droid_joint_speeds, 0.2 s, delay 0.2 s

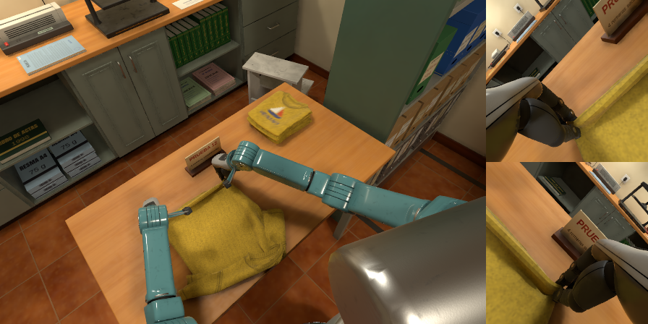R joints 58 7 -36 59 17 -65 24, 677 -124 32, 0 0 -100, 100 8 0, 0, tips 15 33 124, 21 47 125, 3 45 123. L joints 62 8 -41 55 22 -62 24, 687 127 34, 1 0 -100, -100 10 -1, 0, tips 15 -36 125, 22 -50 125, 3 -47 126. Torso joints 284. Base. Camera 169 175 880, 48 -37 -80, -66 -75 -5

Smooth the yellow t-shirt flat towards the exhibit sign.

[-0.14, 0.17, 0.05, 0.63, -0.02, -0.23, 0.07, 1.00, 0.000, 0.000, 0.000, 0.000, 0.000, 0.000, 0.000, -0.007, -0.002, -0.15, 0.21, 0.05, 0.72, -0.06, -0.27, 0.14, 1.00, 0.000, 0.000, 0.000, 0.000, 0.000, 0.000, 0.000, 0.000, 0.000, 0.000, 0.000, 0.000, 0.00]
